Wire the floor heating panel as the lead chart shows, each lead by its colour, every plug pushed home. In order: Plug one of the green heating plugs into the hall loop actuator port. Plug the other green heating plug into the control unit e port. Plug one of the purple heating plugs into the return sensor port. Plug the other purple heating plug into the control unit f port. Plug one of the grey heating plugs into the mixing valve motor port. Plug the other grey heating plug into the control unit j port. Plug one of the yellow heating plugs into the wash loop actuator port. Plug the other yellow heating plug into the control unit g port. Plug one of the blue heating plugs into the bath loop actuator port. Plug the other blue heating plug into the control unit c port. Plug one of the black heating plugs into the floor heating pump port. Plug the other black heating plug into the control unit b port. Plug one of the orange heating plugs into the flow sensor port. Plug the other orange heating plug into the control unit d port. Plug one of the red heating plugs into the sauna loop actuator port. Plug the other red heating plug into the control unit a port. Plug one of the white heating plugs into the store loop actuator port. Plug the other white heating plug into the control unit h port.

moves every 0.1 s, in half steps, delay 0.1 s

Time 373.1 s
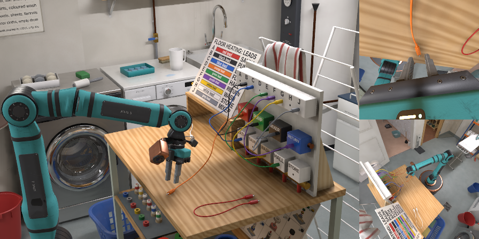C522 R484724653484597479578499437029

hold
hold
R494512502
R493528500
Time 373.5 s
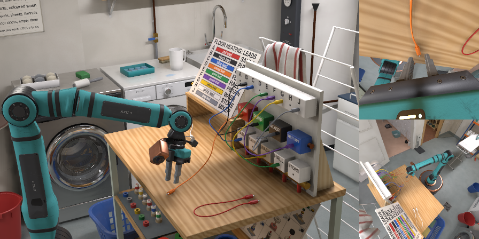C522 R484724653484597480578500437029

R493544500500502500500
R494548499
R496546501
R497536500
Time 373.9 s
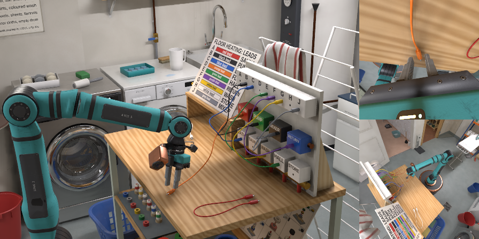C522 R483730653484597480578500437029

R497520500
R497508500
hold
R498500501500500500471
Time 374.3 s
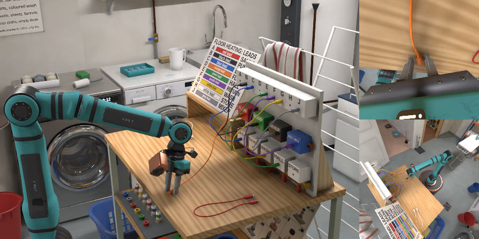C522 R483735653484597480578500437029

hold
hold
hold
R499492498
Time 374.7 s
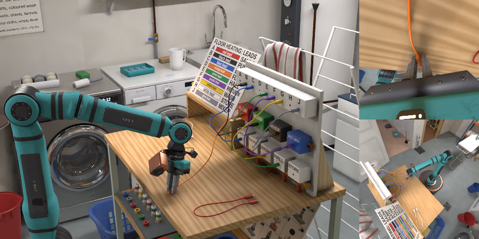C522 R483735653483597480577500437013

R498476501
R500454500
R500432500
R499428498
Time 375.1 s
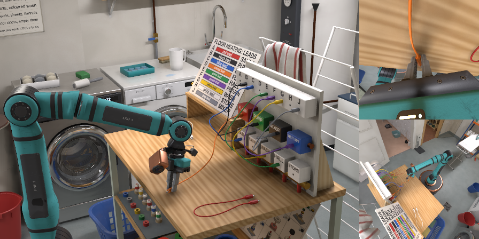C522 R483732653484597480578500437013

R500434500
R500454500
hold
R498490501
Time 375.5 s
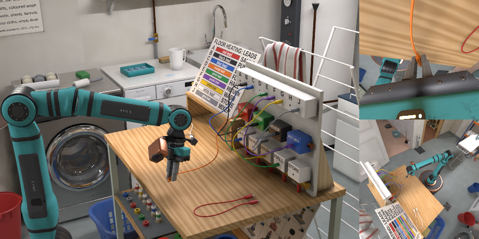C522 R483721653484597480577500437013

R498496501
hold
hold
R506486501500490500500
R515470504498478501500
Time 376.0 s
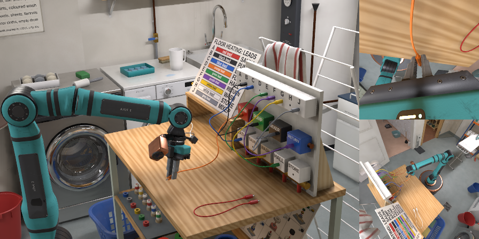C522 R484720653484597480578500437013

R530452510497462502500
R541438515496448501500
R551426519496438501500
R555420521496432501500
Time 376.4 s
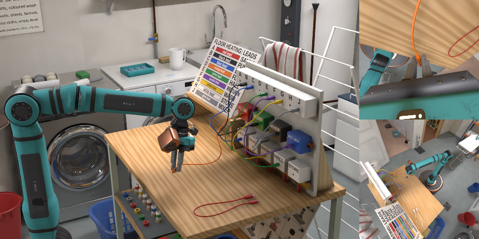C522 R488714655487596476588500453013

R555418521496430501500
R555416521496428498500
R556416526498428497500
R560418531498428497500
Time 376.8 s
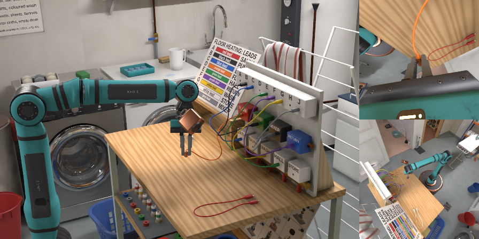C522 R499698659499595470600501499013

R561422532499430498500
R561424532499428498500
R558426532499428498500
R558428535500428497500
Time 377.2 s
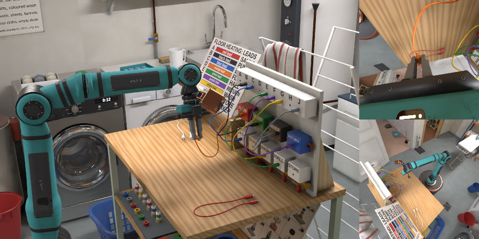C522 R510685664512595471591501541013

R558430535500428497500
R558430532502428499500
R557430530502428499500
R557432530503426500500
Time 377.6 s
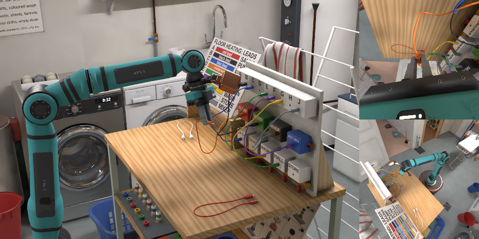C522 R521673670523595479565501576013

R558434532503426500500
R558436532501426502500
R560440538501426502500
R560440541501426502500
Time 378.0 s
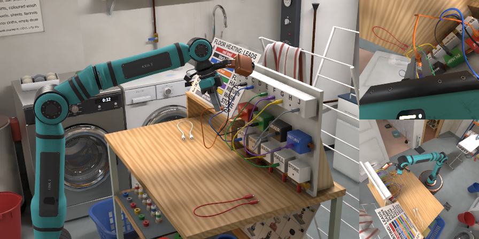C522 R531662675529595491526501597013

R558442542502426503500
R560446541501428504500
R568460542501434504500
R577474545501444504500
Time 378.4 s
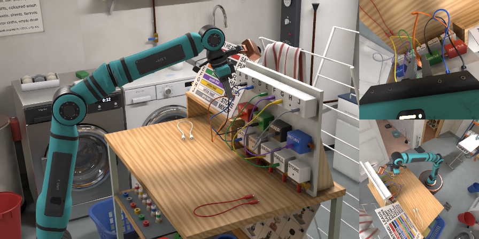C522 R542652682528596504482501598013

R582494544500460503500
R578508542501476502500
R565516534
R547516527
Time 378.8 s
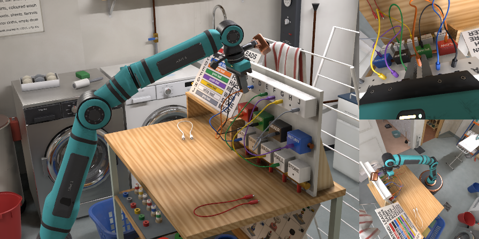C522 R557652690524596510460500592013

R526510516
hold
R500498503
hold
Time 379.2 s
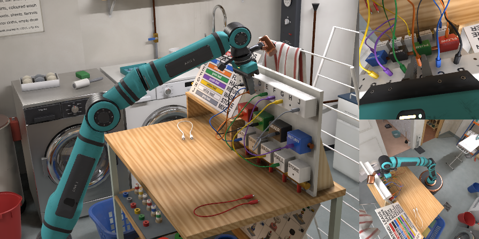C522 R562654692524596511459500591013

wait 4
R496496501
hold
hold
R500496500
R504496499
R511498502
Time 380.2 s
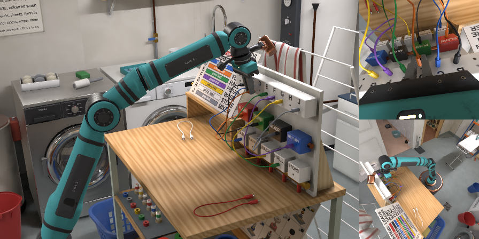C522 R562653692524596511459500591013

R514498505
R516498508498500501500
R517498510
R521498512
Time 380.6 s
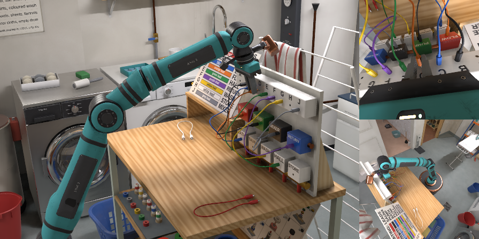C522 R564653693524597511459500591013

R525498514
R514498509
hold
hold
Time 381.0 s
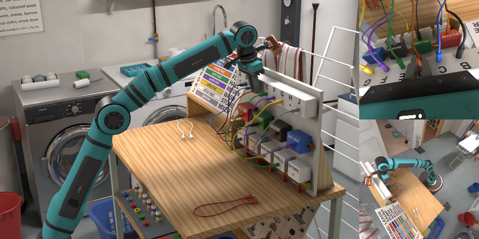C522 R567654694522597510459500591013

R502498503
R500496503502500496516
hold
R498496501
hold
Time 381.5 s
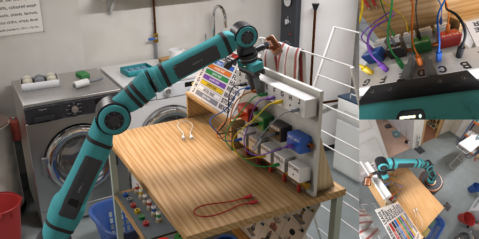C522 R567654694523597510459500591026

R492492499
R484480495
R470464490
R446444477500500497500
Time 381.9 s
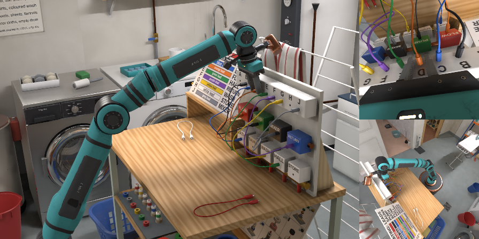C522 R567653694524597511459500591029

R428438463502502496500
R425466441505502489500
R430506425507504482500
R437542410511504477500
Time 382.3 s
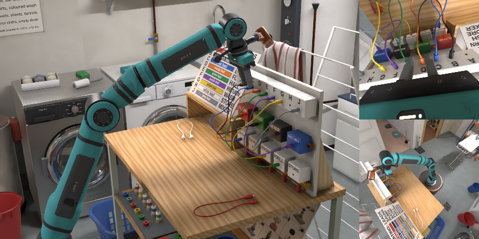C522 R557645688526596512460500592029

R438562399511504475500
R444580397512504472500
R452594401510506470500
R463604408509506471500
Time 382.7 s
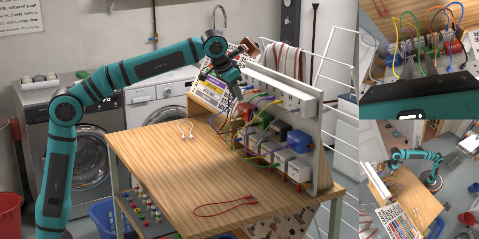C522 R547654672540590517462499592029

R469606411510506473500
R476612416508506474500
R479618424509508476500
R486626433508506477500
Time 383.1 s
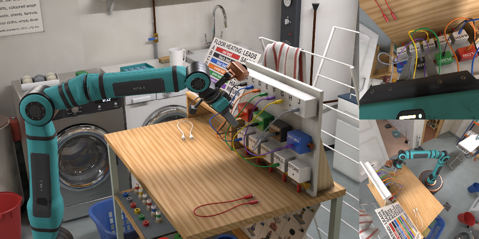C522 R541673656555581521465499594029

R492630439506506478500
R501632440505506479500
R505632439505506479500
R509630444506506481500
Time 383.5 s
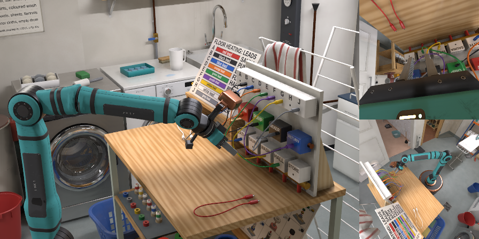C522 R540695645566571523468500595029

R507626452505506484500
R507604465503506488500
R504574475501504492500
R504542485501502494500
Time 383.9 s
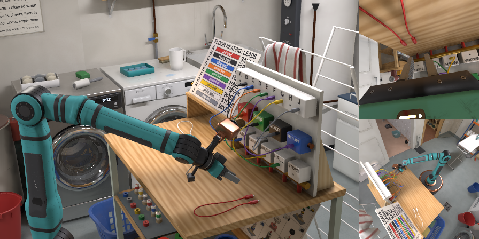C522 R542717637574563523471500596029

hold
hold
hold
hold
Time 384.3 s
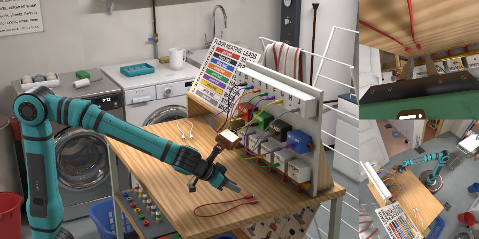C522 R542723635576562523472500596029

R512510506500498497500
R528524514501494494500
R541540519502492493500
R544546520502492493500
R538542514
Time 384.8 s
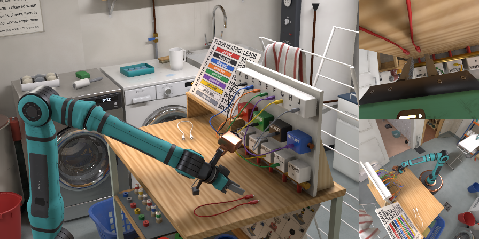C522 R547727636576560525469500595029

R531532509
R518518504
hold
hold
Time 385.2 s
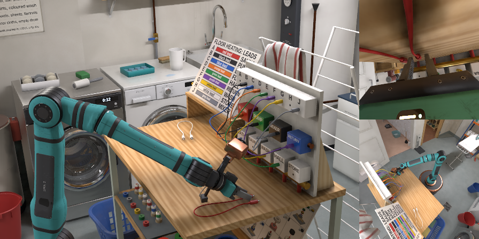C522 R553733638577558527467500594029

R498498501500500500471
hold
hold
R497496500
